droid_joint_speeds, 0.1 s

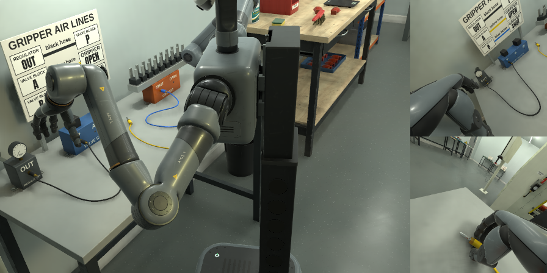R joints 68 119 -115 101 -79 82 -1, 188 -550 866, -2 -9 -100, -98 19 0, 25, tips 17 26 123, 25 68 125, 6 68 124, -13 40 67. L joints 14 62 21 136 80 -99 18, 457 299 1138, 0 1 -100, -91 42 0, 96, tips 17 13 122, 29 -106 123, 6 -107 125, -18 -107 121. Torso joints 654. Base. Camera -122 1115 1687, 19 -83 -53, -98 -19 -6

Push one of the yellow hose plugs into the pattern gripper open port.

[0.00, -0.02, 0.00, -0.02, 0.01, 0.00, -0.01, 0.74, 0.000, 0.000, 0.000, 0.000, 0.000, 0.000, 0.000, 0.000, 0.000, 0.000, 0.000, 0.000, 0.02, 0.01, -0.03, -0.01, -0.01, 0.01, 0.01, 0.00, 0.000, 0.000, 0.000, 0.000, 0.000, 0.000, 0.000, 0.000, 0.000, 0.000, 0.000, 0.000, 0.000, 0.000, 0.000, 0.00]
